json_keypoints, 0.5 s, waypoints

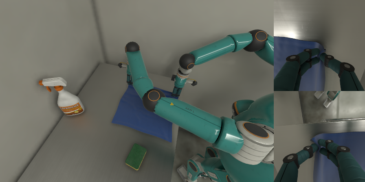R 412 182 954, -3 4 -100, -70 72 5, 1, tips 0 -12 146, 12 5 147, -12 7 146. L 607 366 956, -3 4 -100, 70 -72 -5, 0, tips 0 8 145, 12 -7 146, -12 -6 146. Camera 81 613 1620, 54 -28 -79, -46 -89 0
{"right": {"points": [415.8, 177.5, 1073.4, 419.8, 174.6, 953.1, 405.2, 189.6, 954.0], "thumb": [0.0, -12.1, 145.9], "index": [11.5, 4.5, 147.3], "middle": [-11.5, 7.4, 146.3]}, "left": {"points": [611.3, 361.3, 1075.4, 614.1, 358.9, 955.0, 600.2, 373.2, 956.1], "thumb": [0.0, 8.5, 144.8], "index": [11.5, -7.2, 146.0], "middle": [-11.5, -6.2, 145.6]}}

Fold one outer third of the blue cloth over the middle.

{"right": {"points": [413.7, 180.1, 1075.6, 417.1, 177.5, 955.3, 403.1, 191.8, 956.3], "thumb": [0.0, 17.8, 128.6], "index": [11.5, -16.4, 134.8], "middle": [-11.5, -13.8, 135.4]}, "left": {"points": [609.9, 364.2, 1076.5, 612.4, 361.7, 956.2, 598.5, 376.0, 957.2], "thumb": [0.0, -17.7, 128.6], "index": [11.5, 13.1, 135.0], "middle": [-11.5, 12.9, 135.3]}}
